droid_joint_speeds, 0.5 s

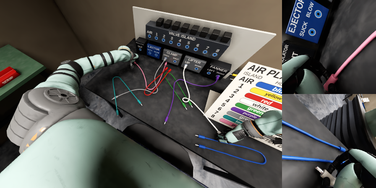R joints 92 74 -123 113 -60 52 29, 331 -255 11, 20 18 -96, -86 50 -9, 2, tips 14 29 90, 16 48 92, 5 38 53. L joints 37 61 -42 87 49 -55 36, 576 399 3, 13 32 -94, -97 24 -5, 2, tips 15 -28 90, 16 -48 92, 6 -37 53. Torso joints 275. Base. Head 30 56. Camera 101 36 536, 41 28 -87, 50 -87 -5

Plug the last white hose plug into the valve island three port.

[0.00, 0.00, 0.00, 0.00, 0.00, 0.00, 0.00, 1.00, 0.000, 0.000, 0.000, 0.000, 0.000, 0.000, 0.000, 0.000, 0.000, 0.00, -0.01, 0.00, -0.01, -0.01, 0.00, 0.00, 1.00, 0.000, 0.000, 0.000, 0.000, 0.000, 0.000, 0.000, 0.000, 0.000, 0.000, 0.000, 0.000, 0.000, 0.00, 0.00]
